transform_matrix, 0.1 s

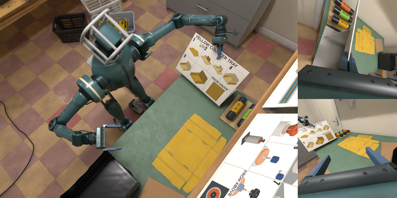R 377 -299 1034, 65 72 -24, 74 -67 -1, 110. L 497 472 1073, 52 -47 -71, -10 -86 50, 3. Base. Camera 698 -350 2038, -32 29 -90, 74 67 -4
right matrix: 0.164 0.742 0.650 0.377 0.170 -0.671 0.722 -0.299 0.972 -0.008 -0.236 1.034; gripper: 0.110
left matrix: 0.848 -0.100 0.521 0.497 0.188 -0.862 -0.471 0.472 0.496 0.497 -0.712 1.073; gripper: 0.003
base: 0.000 0.000 0.000

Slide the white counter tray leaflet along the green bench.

left matrix: 0.827 -0.025 0.561 0.499 0.266 -0.863 -0.430 0.507 0.495 0.505 -0.707 1.062; gripper: 0.000
